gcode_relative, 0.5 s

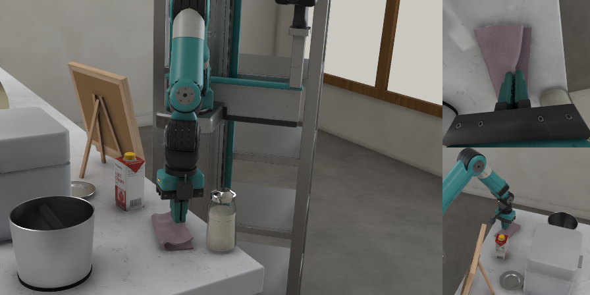R 682 -1 963, 2 -2 -100, -53 85 -3, 3. Camera 1817 310 1524, -93 -18 -32, -21 98 5

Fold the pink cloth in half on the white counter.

G91 G1 X32.0 Y-55.7 Z19.2 A7.3 B4.6 C-2.6 S2.5
